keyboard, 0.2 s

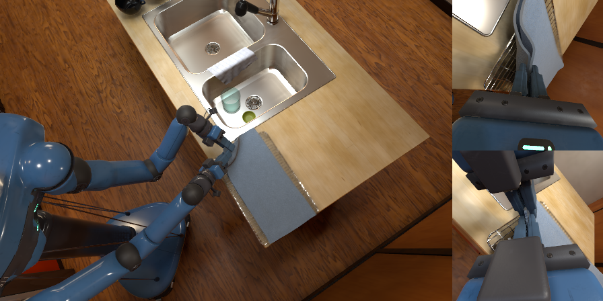R -83 1057 351, 50 39 77, 74 -65 -16, 7. L -71 1058 382, 65 69 -32, 62 -73 -29, 10. Camera 2061, -8 94 33, 100 8 0

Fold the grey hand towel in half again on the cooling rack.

R> x7 L> z10
